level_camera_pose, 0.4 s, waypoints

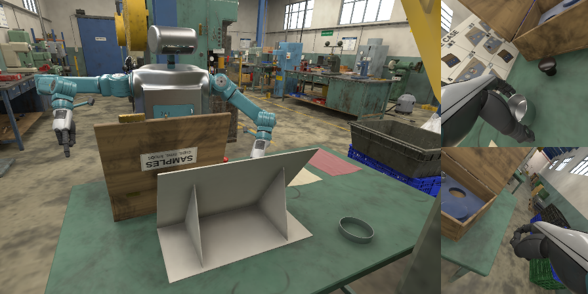R -535 343 787, 0 100 0, 21 0 -98, 0, tips 33 78 95, 29 110 121, 6 40 64. L 149 463 843, 0 100 0, 28 0 96, 87, tips 15 4 124, 21 -98 125, 4 -98 125. Base. Camera 502, 1 38 92, 100 -2 0
R366586447500600500521500402000t500500500i500500500m500500500 L537616461500600500528500596087t500500500i500500500m500500500 B500500500

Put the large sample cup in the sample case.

L537616461500600500528500596079t500496500i500506500m500504500
